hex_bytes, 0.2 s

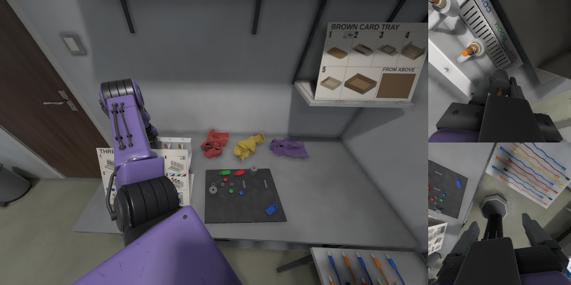R 371 290 -5, 0 100 0, 60 0 -80, 94. L -355 644 605, 0 100 0, -72 0 -70, 40. Base. Head 53 45. Camera 782, 0 71 70, 100 0 0

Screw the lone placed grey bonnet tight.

8008008008008008000007FB7FF8008008008006B8800800800800800
